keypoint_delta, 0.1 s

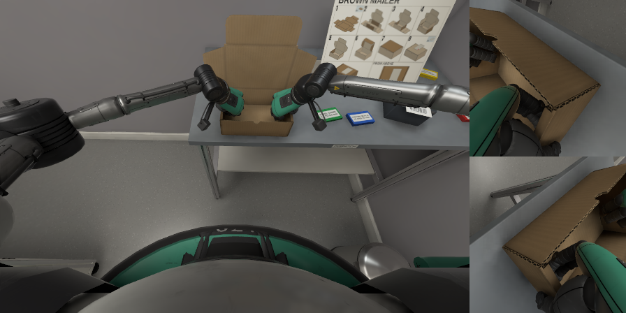R 188 478 453, 38 78 49, -91 42 3, 9, tips 16 37 123, 23 63 125, 6 59 124, -10 42 57, -22 42 52. L -34 478 474, -31 73 60, -91 -41 3, 9, tips 14 -29 123, 23 -54 125, 6 -51 124, -10 -42 57, -22 -41 52. Base. Head 0 57. Camera 515, 0 87 50, 100 0 0

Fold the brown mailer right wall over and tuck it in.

R527500522491503501509495500t500510497i499495499m500497499r500500499l500500499 L529500521506503499490496500t499487497i499507497m500505497r500499499l500500499 B500500500
